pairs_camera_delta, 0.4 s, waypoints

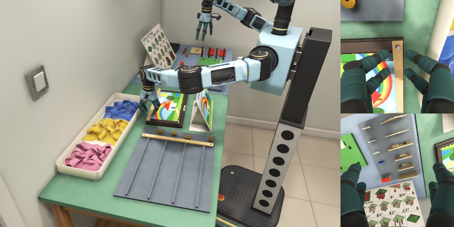R 206 -474 1575, -2 83 56, -48 48 -74, 112, tips 19 -66 131, 19 66 131, -19 66 131, -19 -66 131. L -106 -10 1334, -2 82 57, -98 -13 15, 25, tips 19 21 131, 19 -20 131, -19 -21 131, -19 21 131. Base. Camera 798, 2 -83 -56

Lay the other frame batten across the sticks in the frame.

R: position x=+0 y=+0 z=+0 | L: position x=+3 y=+22 z=-62 rotation rx=-1.3 ry=+30.1 rz=+20.1 grip=+1 thumb thumb_x=+0 thumb_y=+0 thumb_z=+0 index index_x=+0 index_y=+0 index_z=+0 middle middle_x=+0 middle_y=+1 middle_z=+0 ring ring_x=+0 ring_y=+0 ring_z=+0 | base forward=+0 left=+0 turn_left=+0.0
